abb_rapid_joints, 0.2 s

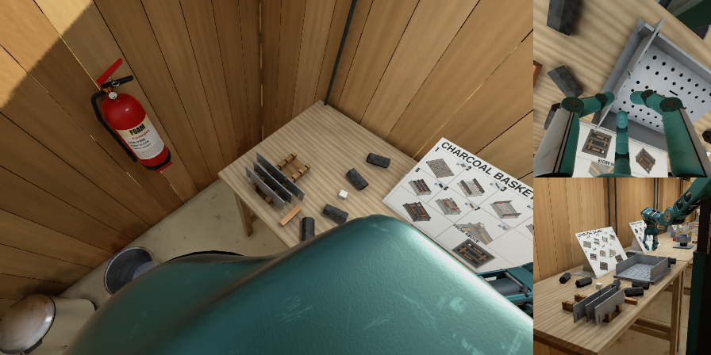R joints 124 47 51 -34 -76 -123, -293 -438 141, 0 2 -100, 100 0 0, 28, tips 0 -22 153, 20 11 152, -19 11 152. Torso joints 804. Base. Camera 80 -46 823, 38 -35 -86, -67 -74 0
MoveAbsJ [124.4,46.7,51.3,-33.6,-76.4,-123.2], vmax, fine, tool0;
g_MoveTo 27.9;
Set_thumb [0.0,-22.2,152.6];
Set_index [19.8,11.4,151.9];
Set_middle [-18.8,10.9,152.3];
Set_torso [803.9];
Set_base [0.0,0.0,0.0];

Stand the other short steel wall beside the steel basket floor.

MoveAbsJ [124.4,46.6,50.6,-33.7,-75.8,-122.8], vmax, fine, tool0;
g_MoveTo 28.4;
Set_index [19.7,11.8,151.9];
Set_middle [-18.0,10.6,152.0];
Set_torso [828.8];
Set_base [0.2,0.0,0.0];
